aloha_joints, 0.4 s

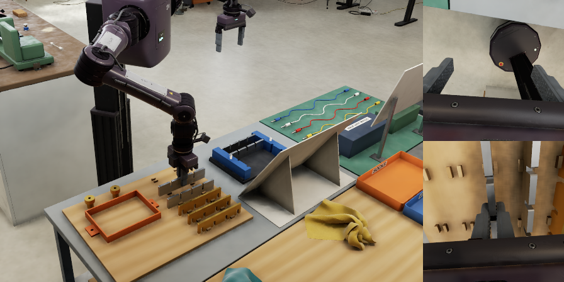R joints 89 85 -118 108 -62 -8 -122, 352 -424 54, 0 0 -100, 80 -60 0, 8. L joints 142 22 -111 114 -70 43 150, 387 47 378, 0 1 -100, -51 -86 -1, 110. Torso joints 841. Base. Camera 722 -1591 962, -20 83 -52, 97 26 5
[2.476, 0.379, -1.943, 1.991, -1.217, 0.752, 2.625, 1.00, 1.552, 1.475, -2.051, 1.877, -1.091, -0.146, -2.136, 0.07, 0.841, 0.000, 0.000, 0.000]

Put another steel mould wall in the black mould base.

[2.475, 0.378, -1.944, 1.990, -1.216, 0.751, 2.624, 1.00, 1.604, 1.524, -1.988, 1.929, -1.208, -0.129, -2.121, 0.00, 0.841, 0.000, 0.000, 0.001]
